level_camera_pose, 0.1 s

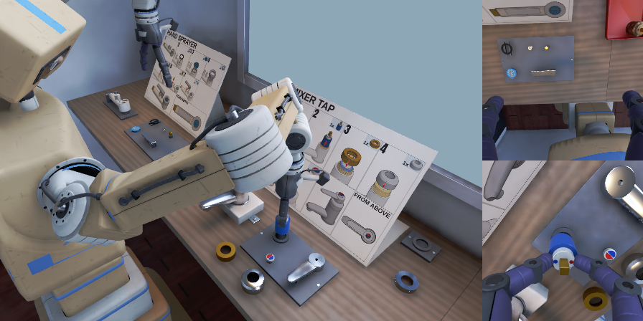R 100 591 548, 0 100 1, -18 0 -98, 20, tips 0 -17 145, 0 19 146. L -247 407 929, 0 100 0, 64 0 -77, 126, tips 0 75 146, 0 -74 147. Base. Camera 677, 0 62 79, 100 0 0
R525648387500600501482500402020t500500500i500500500 L438602482500600500564500423126t500500500i500500500 B500500500

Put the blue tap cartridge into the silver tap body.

R525646387500600500482500402005t500514494i500475489
